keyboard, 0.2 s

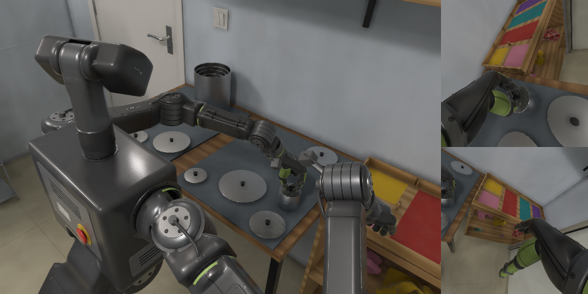R 284 542 452, 0 100 0, 86 0 50, 96, tips 15 -12 123, 21 106 124, 4 106 125, -13 107 122, -28 104 102. L 237 723 785, 0 100 0, -100 0 -10, 7, tips 15 -37 123, 23 -59 124, 5 -60 125, -10 -43 56, -22 -42 51. Base. Camera 1611, 1 59 81, 100 -2 0

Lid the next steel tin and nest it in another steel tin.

L> r4 x7
